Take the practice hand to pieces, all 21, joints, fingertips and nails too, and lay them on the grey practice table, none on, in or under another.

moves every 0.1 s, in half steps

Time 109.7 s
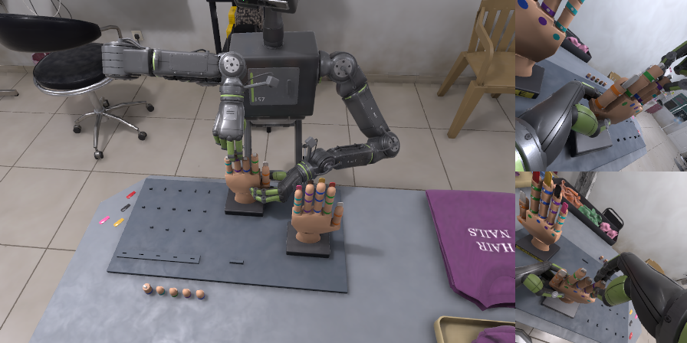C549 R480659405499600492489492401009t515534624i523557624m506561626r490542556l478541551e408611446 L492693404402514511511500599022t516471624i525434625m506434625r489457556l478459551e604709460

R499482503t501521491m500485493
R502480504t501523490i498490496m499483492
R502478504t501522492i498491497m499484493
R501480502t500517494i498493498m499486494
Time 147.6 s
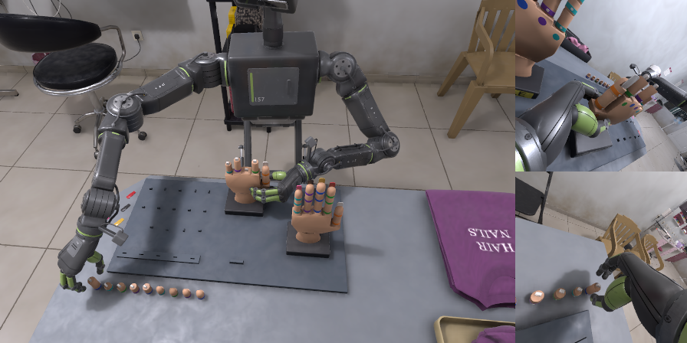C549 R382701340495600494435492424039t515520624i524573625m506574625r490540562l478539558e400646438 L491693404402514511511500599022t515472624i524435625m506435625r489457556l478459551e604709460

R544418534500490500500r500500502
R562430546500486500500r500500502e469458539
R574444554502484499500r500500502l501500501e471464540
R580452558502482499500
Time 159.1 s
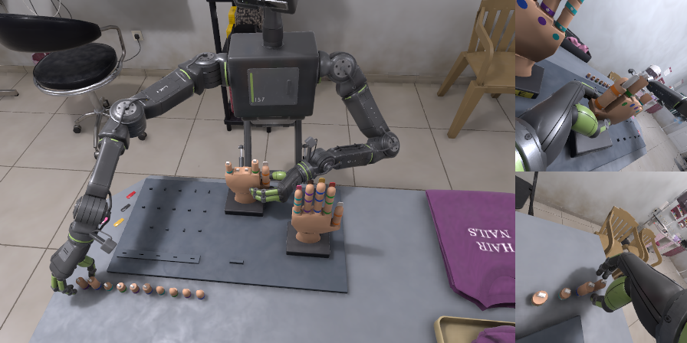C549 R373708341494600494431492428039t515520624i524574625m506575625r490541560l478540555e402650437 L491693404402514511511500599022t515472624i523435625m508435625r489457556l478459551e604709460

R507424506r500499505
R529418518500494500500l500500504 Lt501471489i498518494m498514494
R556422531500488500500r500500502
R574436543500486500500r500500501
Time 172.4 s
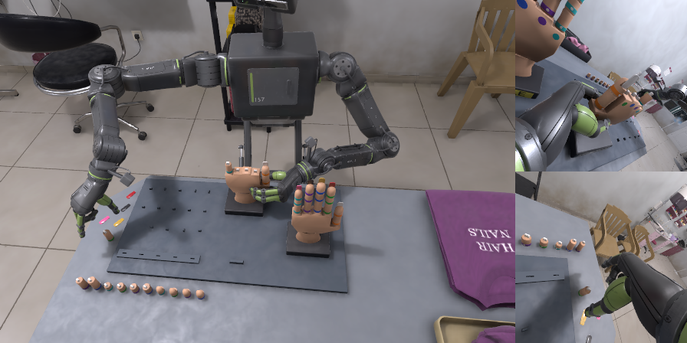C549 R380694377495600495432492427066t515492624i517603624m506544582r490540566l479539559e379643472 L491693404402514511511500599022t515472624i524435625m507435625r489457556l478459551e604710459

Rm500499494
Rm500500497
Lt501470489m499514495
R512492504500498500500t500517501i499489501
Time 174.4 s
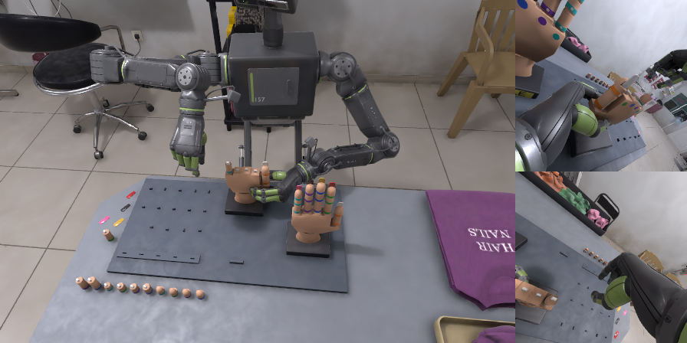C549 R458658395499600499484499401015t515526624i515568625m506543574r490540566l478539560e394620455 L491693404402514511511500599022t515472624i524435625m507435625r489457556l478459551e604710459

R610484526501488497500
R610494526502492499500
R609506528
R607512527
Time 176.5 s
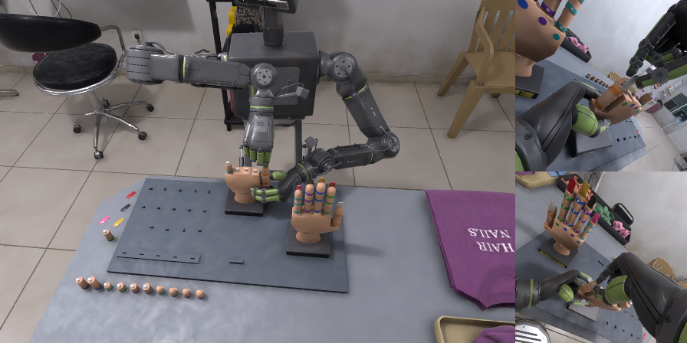C549 R499665403500600500489500401000t515536624i516556626m506543574r490540566l478539560e427609435 L491693404402514511511500599022t515472624i524435625m507434625r489457556l478459551e604709459

Rt500504500i501494500
Rt500504500
Rt500504500i501498499
Rt500503499i501496499
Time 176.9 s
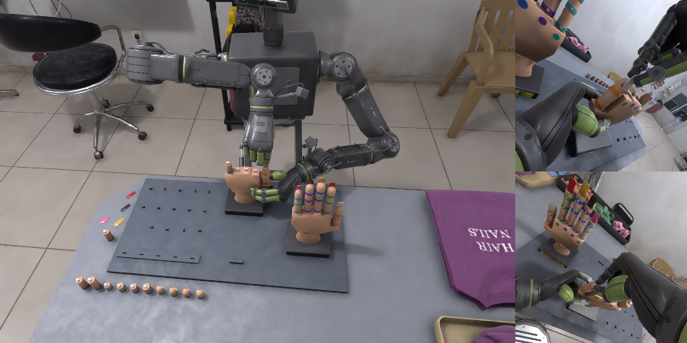C549 R499665403500600500489500401000t515538625i517552626m506543574r490540566l478539560e427609435 L491693404402514511511500599022t515472624i524435625m507434625r489457556l478459551e604709459

Rt501508497i501493498m500500498r500500498l501500498
Rt501512495i501489496m500500497r500500497l501500497
Ri502488496m500500497r500500497
Rt501512496m500500497r500500497l501500497
Rm500500497r500500497
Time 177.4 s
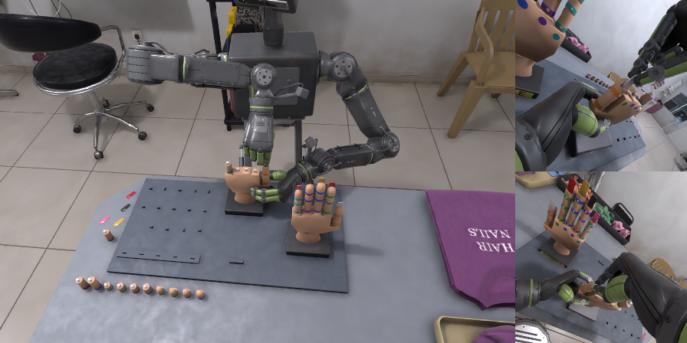C549 R499666403500600500489500401000t516539624i518550625m506544571r490540563l479539557e427609435 L491693404402514511511500599022t515472624i524435625m507434625r489457556l478459551e604709459

R501496502m500500497r500500497l500500498
R501490502m500500497r500500497l500500498
R501480502
R499470503i500490496m500500497r500501497l500501498
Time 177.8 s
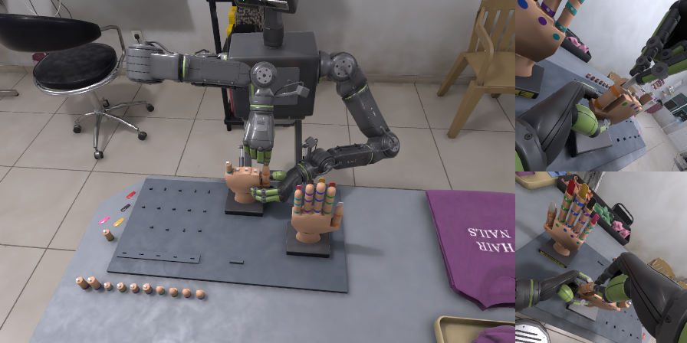C549 R499664403500600500489500401000t516538624i518550625m506544567r490540559l479539554e427608436 L491693404402514511511500599022t515472624i524435625m507434625r489457556l478459551e604709459

R499462503
R499458503t502512496m500500497l500501498
R499468503t503513496m500501498r499501499
hold
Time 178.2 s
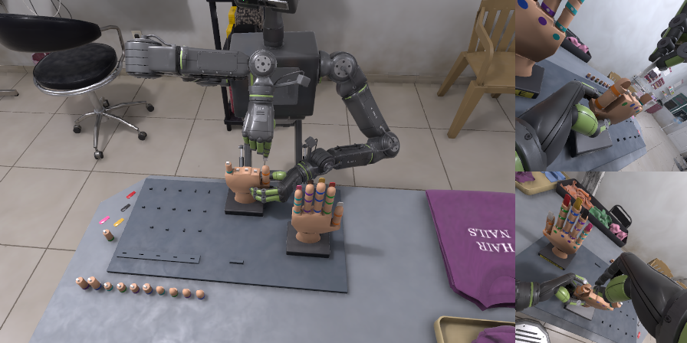C549 R499656403500600500489500401000t515538625i517549625m506544563r490541557l479541552e426605438 L491693404402514511511500599022t515471624i524435625m507434625r489457556l478459551e604709459

hold
R500498500i502492497r500501499l500501499
hold
hold
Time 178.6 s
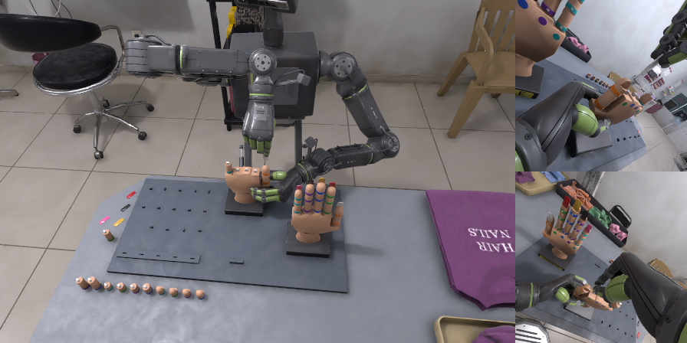C549 R499656403500600500489500401000t515538625i518549625m506545563r490542556l478541551e427605438 L491693404402514511511500599022t515472624i524435625m507434625r489457556l478459551e604709459

hold
hold
R497500503
hold
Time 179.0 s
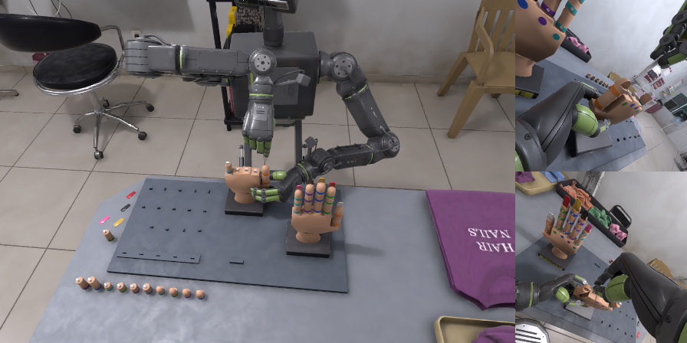C549 R499656403500600500489500401000t515538625i518549625m506545563r490542556l478542551e426605438 L491693404402514511511500599022t515472624i524435625m507434625r489457556l478459551e604709459

hold
R499498503
Rt503514495i500492497r500501500
R495498504
R477496503500502500500
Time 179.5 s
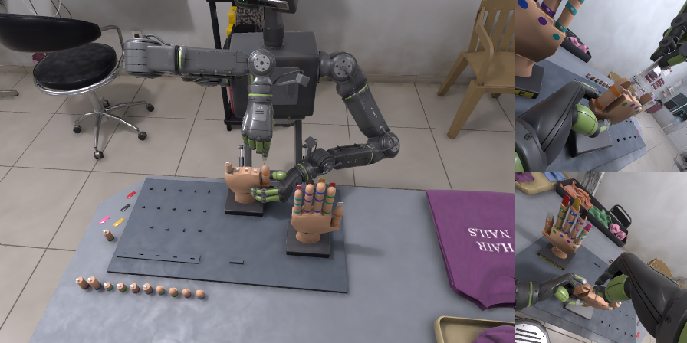C549 R498656404500600500489500401000t515538624i517550625m506545563r490543556l478542551e426606438 L491693404402514511511500599022t515472624i524435625m507434625r489457556l478459551e604709459

R455494501502504499500
R425492503506508498500e436510529
R402492504508510499500e419516540
R390492502510510498500e413526547
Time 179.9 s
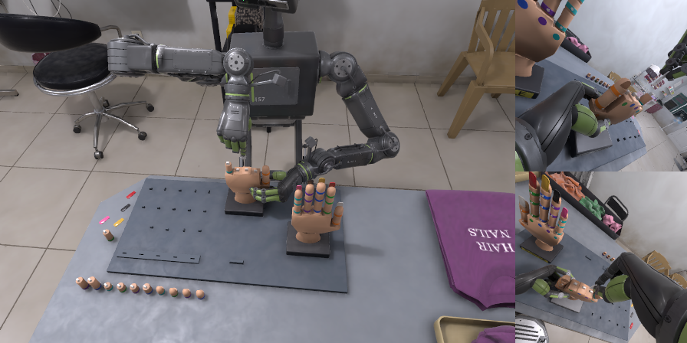C549 R481655404501600505483505402000t515538624i517550625m506545563r490543556l478542551e413608444 L491693404402514511511500599022t515471624i524435625m507434625r489457556l478459551e604709459

R386492502510512498500
R384494503510512498500
R384498503510514498500
R386508502510514498500
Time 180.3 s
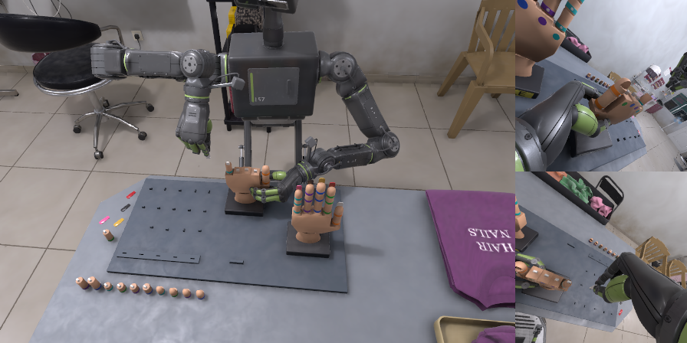C549 R456655404505599512474513404000t515538624i517550625m506545563r490543556l478542551e396617455 L491693404402514511511500599022t515472624i524435625m507434625r489457556l478459551e604709459

R389516503512516497500
R390526502511516495500e449546556
R392536501513518495500e455546553
R394542501513518495500t504514495i501492497e462548548
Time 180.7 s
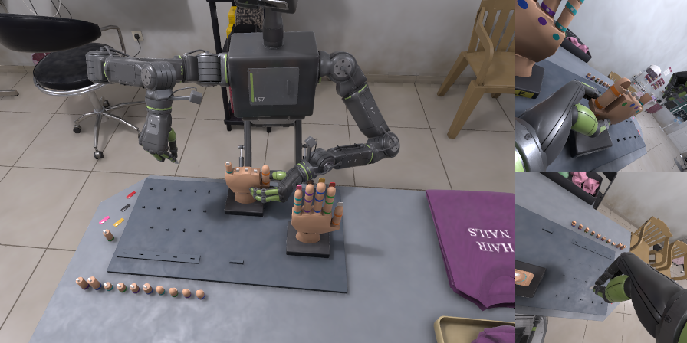C549 R433662405511597520463523410000t515538624i517550625m506545563r490543556l478542551e384627467 L491693404402514511511500599022t515471624i524435625m507434625r489457556l478459551e604709459

R396548500513520495500e467548546
R399550501512520493500e475544543
R399548501512520493500
R397548502512518493500
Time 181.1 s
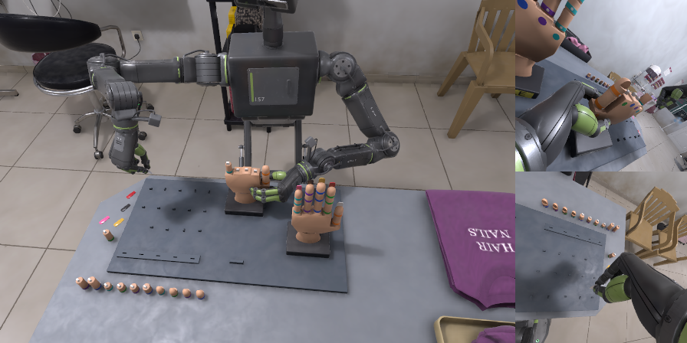C549 R411673405520594527452533419000t516538624i517550625m506545563r490543556l478542551e378637476 L491693404402514511511500599022t515472624i524435625m507434625r489457556l478459551e604709459

R397550502512518493500
R397550502515520494500
R399550501515520494500
R400550500512518493500
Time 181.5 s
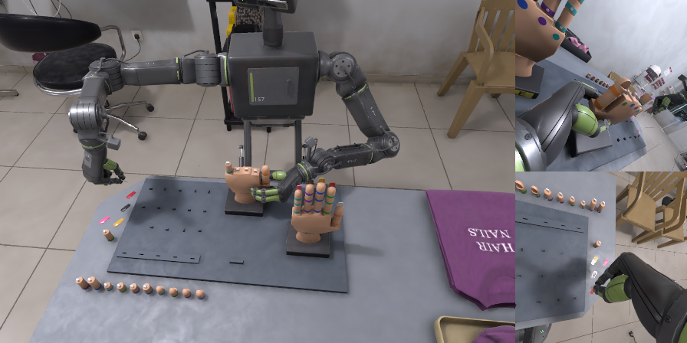C549 R388684406530589534444545430000t516538624i517550625m506545563r490543556l478542551e376642480 L491693404402514511511500599022t515472624i524435625m507435625r489457556l478459551e604709459

R401552502510518494500
R412564502511516495500
R431578500509514496500
R461584501e502506488 L501504502
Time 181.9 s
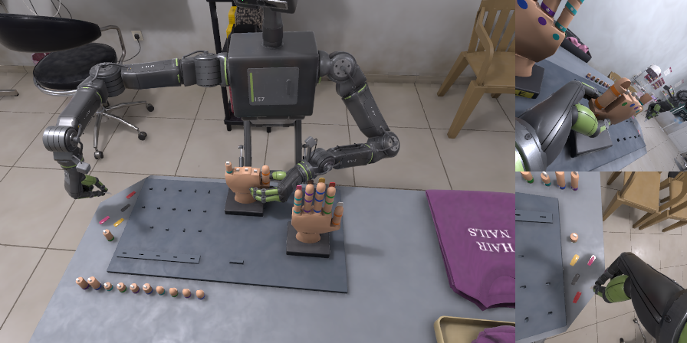C549 R371699406538585537439553441000t516538624i517550625m506545563r490543556l478542551e376645479 L491693404402514511511500599022t515472624i524435625m507435625r489457556l478459551e604709460

R487576501500504500500
R500554500
R503536501
R504514498
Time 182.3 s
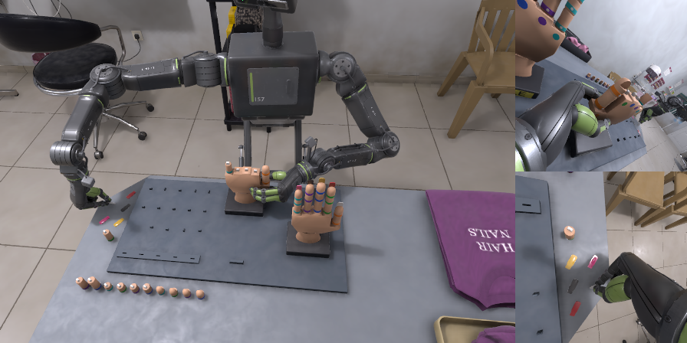C549 R370711406538585536438553441000t516538624i517550625m506545563r490543556l478542551e376647478 L491693404402514511511500599022t515472624i524435625m507435625r489457556l478459551e604709460

R503502501
hold
hold
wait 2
R504496500
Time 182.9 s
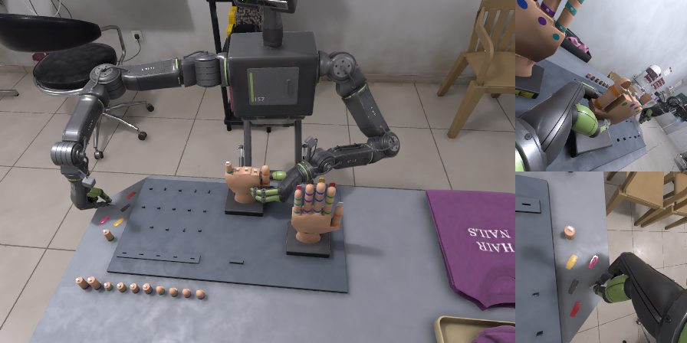C549 R370711406538585536438552441000t516538624i517550625m506545563r490543556l478542551e376647478 L491693404402514511511500599022t515472624i524435625m507435625r489457556l478459551e604709460

hold
hold
hold
R502498499t502507498i501496499
Rt500499500i500501500
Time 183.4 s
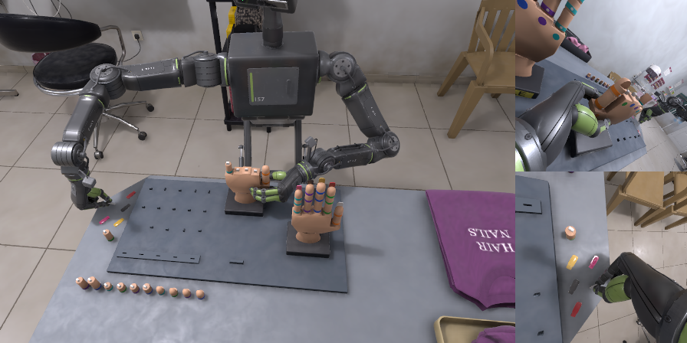C549 R371711406538585536438552441000t516538624i517550625m506545563r490543556l478542551e376647478 L491693404402514511511500599022t515472624i524435625m507435625r489457556l478459551e604709460

R501500502t500498500i500502501
R500498500t500496500i499504501 Lt501470488i498516495m498515494
R493490494t500491500i498513501m500499503r500499502l500499501
R486480486t500483499i497522500m500500506r500498504l501498505
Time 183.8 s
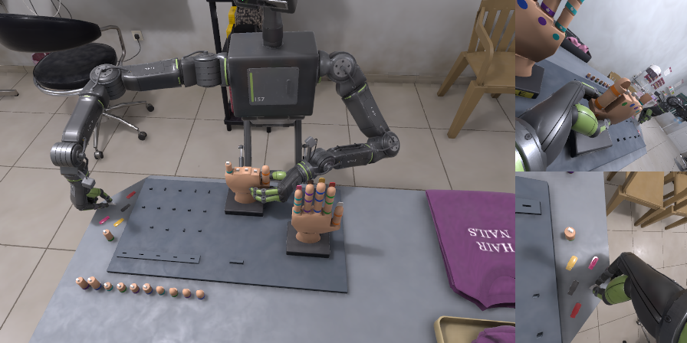C549 R370710405538585536438552441001t515533625i516555626m506544564r490543557l478541551e377646477 L491693404402514511511500599022t515471624i524434625m506434625r489457556l478459551e604709460

R485458485t500489500i498518500m500498505r500499503l500499504
R491438489t500497500i500507499m500500506r500499506l500499503
R495438493t500503500m500500505l500499504
R496454495m500501504r500499505l501499504
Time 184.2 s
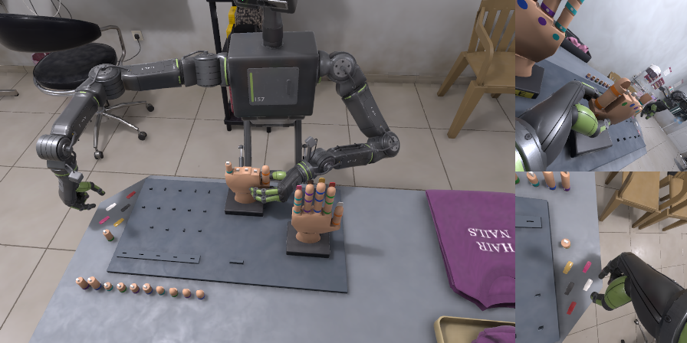C549 R367700402538585536438552441018t515524624i515570626m506543571r490541563l478539556e378644474 L491693404402514511511500599022t515471624i525434625m506435625r489457556l478459551e604709460

R497474499r500500502
Rm500500502r500500502
Rm500500501l500500501
hold
hold
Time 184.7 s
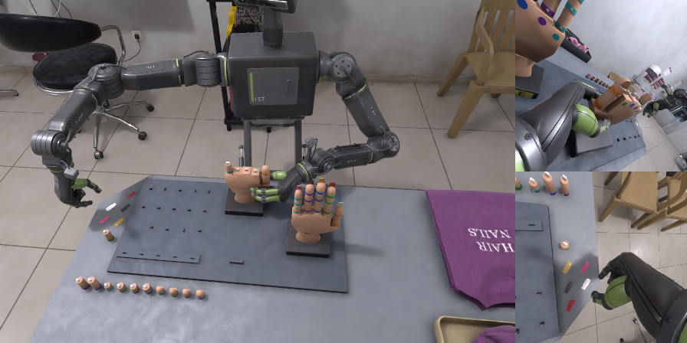C549 R366697402538585536438552441016t515525624i515569625m506544574r490540566l479539559e378643474 L491693404402514511511500599022t515471624i525434625m506435625r489457556l478459551e604709460

Rt500496501i500505501m500500504
Rt500485502i500517502m499505523
Rt500473501i503525501m498527543
Rt500469498i506526498m498552543
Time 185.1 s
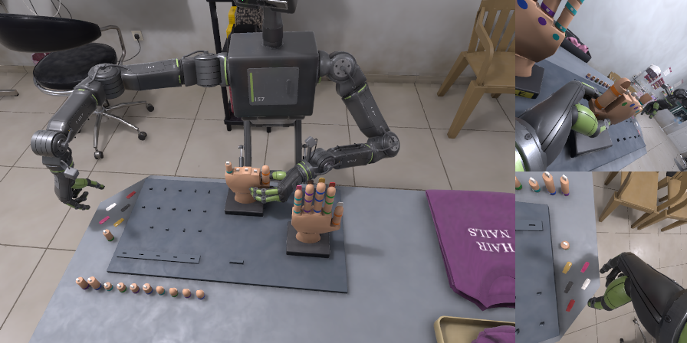C549 R367697402538585536438552441054t515505626i517591627m504558610r490540566l479539559e378643474 L491693404402514511511500599022t515471624i525434625m506435625r489457556l478459551e604709460

Rt500477497i506518498m500554526
Ri506511498m503532507
Rm502516500
hold
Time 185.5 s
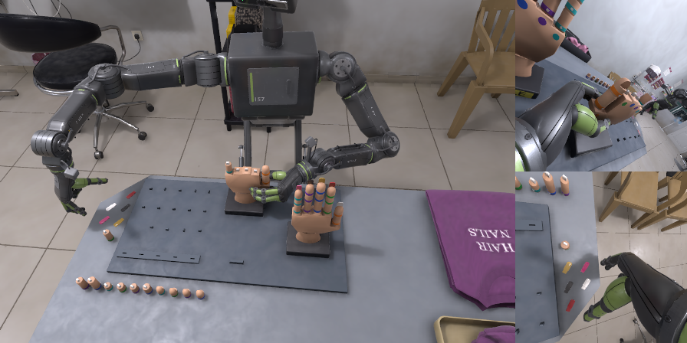C549 R367697402538585536438552441096t515488623i524605624m506604626r490540566l479539559e378643474 L491693404402514511511500599022t515471624i525434625m506435625r489457556l478459551e604709460

R504496500t500505501i500493501m500494500
R520488502496496502500t500516501i500486501m500489500
R543478504493492505500t500515501i500487500m500489500
R565468506490486506500t500512500i500489500m500488500
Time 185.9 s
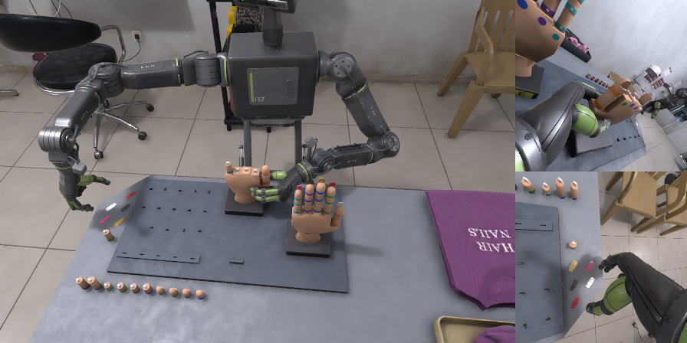C549 R372694402535587534440549437074t515503624i524591625m506593626r490540566l479539559e377643476 L491693404402514511511500599022t515471624i525434625m506435625r489457556l478459551e604709460

R587460505486482508500t500512500i500488500m500488500
R598456507483482507500t500513500i500488500m500488500
R603454509483480507500t500512500i500489500m500488500
R605452508483478507500t500502500i500499500m500498500
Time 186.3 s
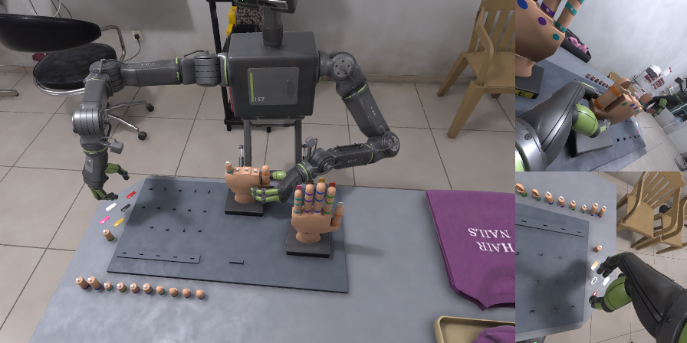C549 R393685403524593528447537423045t515517624i524577625m506578626r490540566l479539559e376644481 L491693404402514511511500599022t515471624i525434625m506435625r489457556l478459551e604709460

R604452507482478508500t501512498i499494499m500494498r500500498l500501498e502486499
R604452507482480508500t500502500i500496500m500496500r499500500l501500500e505476491
R604452507483480507500t500499500i500499500m500498500r500500501
R604454507484478509500t500509498i500494499m500494499r500500499l501500500
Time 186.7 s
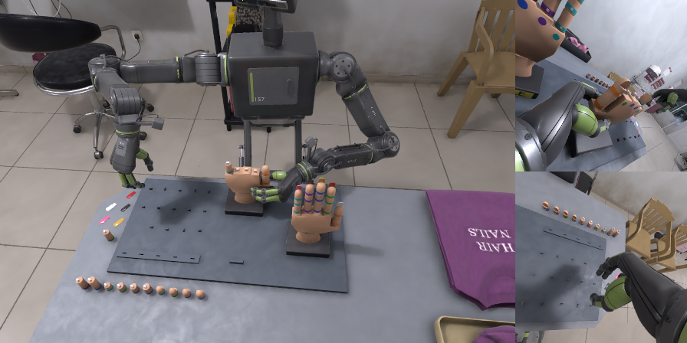C549 R415676404515597518458522412040t515520624i524574625m506575625r490540566l479539559e377640480 L491693404402514511511500599022t515471624i525434625m506434625r489457556l478459551e604709460

R603454507484478509500t500499500i500499500m501500500r501500500l500500501
R603454509483480507500t500508499i500496499m500496499r500500499l500500499 Lt500471488i497517494
R605454508482480508500t500495501i500502501m500501501r500500501l500500501
R604454507482480508500
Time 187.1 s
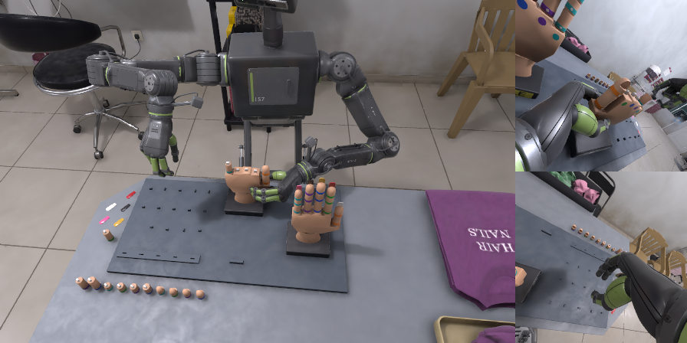C549 R436666404506600506471508404033t515524624i524572625m506572625r490540566l479539559e380633471 L491693404402514511511500599022t515471624i524434625m505434625r489457556l478459551e604709460

R604454507483480507500m500502501e537444452
R607462508485480506500i500501500e545440451
R607472508485482506500
R604488507487486505500
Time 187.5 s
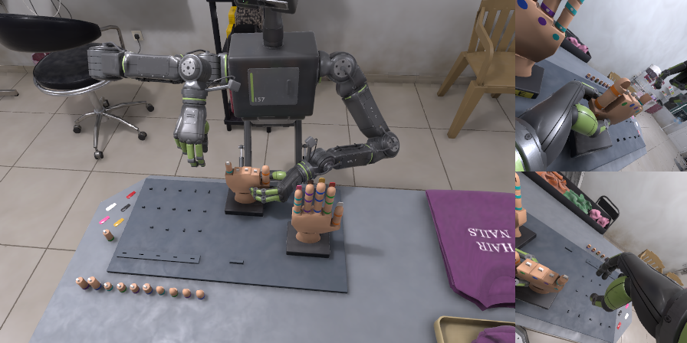C549 R459659405500600495485495401038t515520624i524573625m506573625r490540566l479539560e390621460 L491693404402514511511500599022t515471624i524434625m505435625r489457556l478459551e604710459

R597500505491488504500
R576510505
R550512505498498501500
R523508503
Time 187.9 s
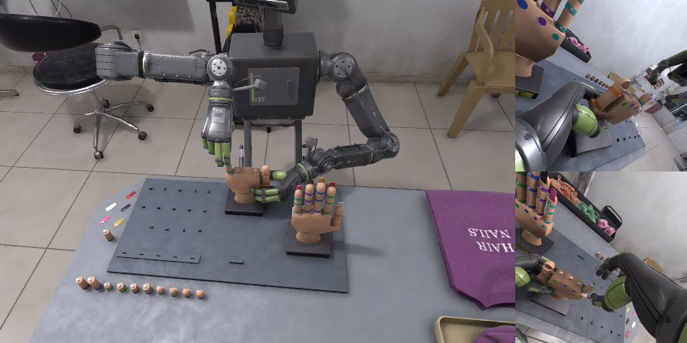C549 R473661406498600492489492401038t515520624i524573625m506573625r490540566l479539560e401614450 L491693404402514511511500599022t515471624i524434625m505435625r489457556l478459551e604710459

R507502501
hold
hold
hold
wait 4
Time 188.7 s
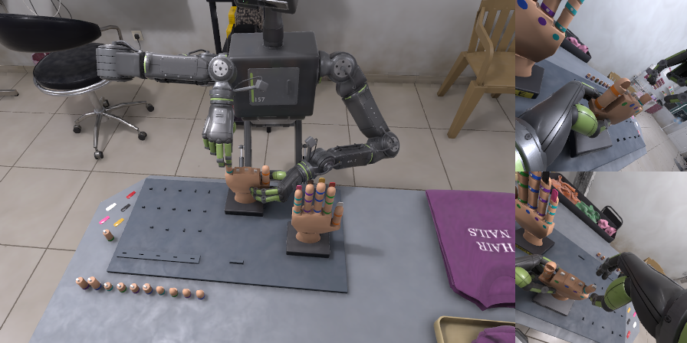C549 R473661406499600492489492401038t515520624i524573625m506573625r490540566l479539560e402614449 L491693404402514511511500599022t515471624i524434625m505435625r489457556l478459551e604710459

R502522504t500512500i500488500m500488500e497502499
R502542506500498500500
R502540506t500511500i500487500m500487500
R502528504t500503500
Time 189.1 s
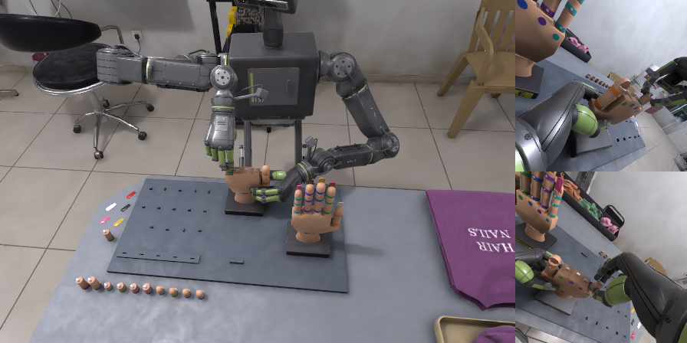C549 R474669406499600492489492401014t515532624i524560626m506562626r490540566l479539560e402616448 L491693404402514511511500599022t515472624i524435625m505435625r489457556l478459551e604710459

R501516502t500502500i500495499m500500499
Rt500503500
Rt500502500i500499500
Rt500510497i499494499m500492498r500500499l500500499
Rt501519492i498489496m499486495r500500497l500500497
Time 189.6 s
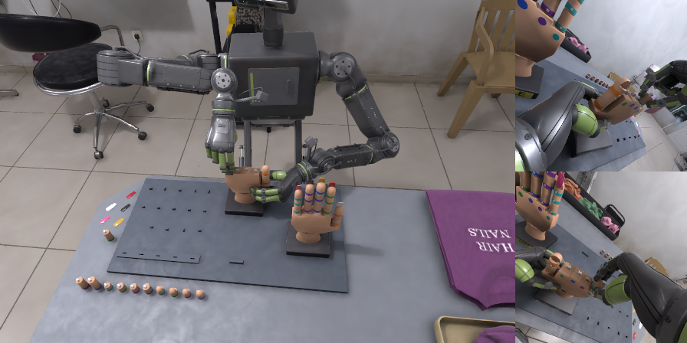C549 R474670406499600492489492401011t516534624i524558626m506562625r490540566l479539560e402617447 L491693404402514511511500599022t515472624i524434625m505435625r489457556l478459551e604710459

R501498502t502520492i498488495l501500497
Rm499487495r500500497
Rt502521492i497490496m500486494r500500497l501501497
Lt499471488m500515493
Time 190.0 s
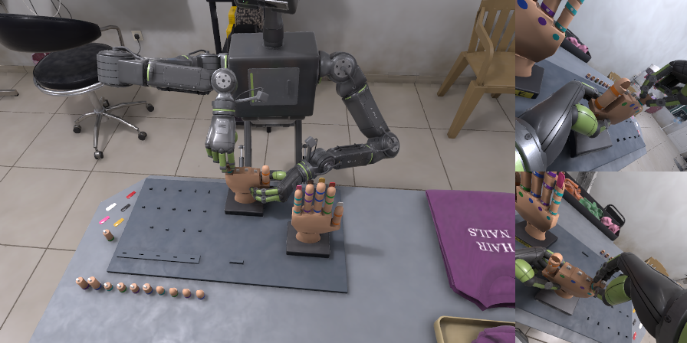C549 R474670406499600492490492401007t515535624i524554624m506561626r490540562l479539556e402617447 L491693404402514511511500599022t515472624i524435625m505435625r489457556l478459551e604710459

Rt502520492i498492497r500500497l500500498
Rt502521492i498491497r500500497l500500498
Rt502519493i498492497m499487495l500500498
Rt501513495i498495498m499489496r500501497l500501498
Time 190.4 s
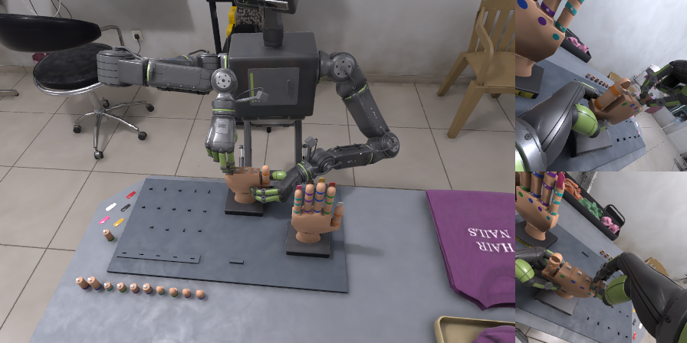C549 R474670406499600492489492401007t515535624i524554625m507561626r491540559l479540553e402617447 L491693404402514511511500599022t515472624i524435625m506435625r489457556l478459551e604710459

Rt501512496m499491496
R499494503m499490496l500501499
R499490503t501514495m499489495r499501499l500501499
R499488503t502516495i499494498m500488495
